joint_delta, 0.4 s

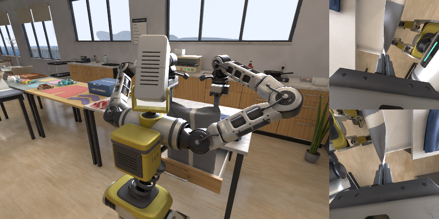R joints 157 55 -108 117 -41 106 -26, 267 -218 1162, 3 0 -100, 100 -1 3, 2. L joints 132 21 -80 105 -46 102 2, 268 32 1161, 4 0 -100, -100 1 -4, 2. Torso joints 350. Base. Camera -496 -367 1448, 81 45 -37, 49 -87 1

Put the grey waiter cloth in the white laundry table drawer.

R474507489516470475495498 L482507476515476478487498 B500500500
